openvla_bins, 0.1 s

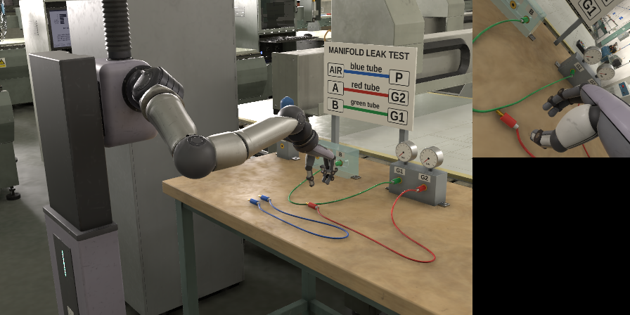R 214 60 1469, 2 95 30, 88 -15 44, 30, tips 13 18 105, 20 61 105, 6 61 105, -8 34 55. Base. Camera 569, -4 -96 -29

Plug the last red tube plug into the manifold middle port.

128 130 130 128 128 128 96 128 128 128 128 128 128 128 128 128 128 128 128 128 128 128
